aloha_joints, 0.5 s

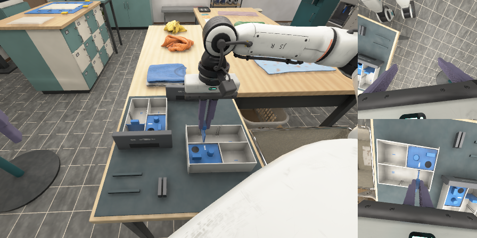R joints 97 68 -90 122 -85 94 -94, 372 -293 103, 0 -1 -100, 53 85 -1, 11. L joints 105 38 -81 92 -78 108 -124, 471 191 229, 0 0 -100, 0 100 0, 128. Torso joints 353. Base. Head -33 46. Camera 137 -44 470, 58 -38 -72, -55 -84 0
[1.825, 0.665, -1.407, 1.597, -1.353, 1.881, -2.157, 1.00, 1.690, 1.196, -1.578, 2.137, -1.479, 1.640, -1.641, 0.08, 0.353, 0.000, 0.000, 0.000, -0.578, 0.803]

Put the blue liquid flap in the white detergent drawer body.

[1.825, 0.665, -1.407, 1.597, -1.353, 1.881, -2.157, 1.00, 1.679, 1.196, -1.584, 2.140, -1.493, 1.629, -1.640, 0.00, 0.353, 0.000, 0.000, 0.000, -0.577, 0.803]
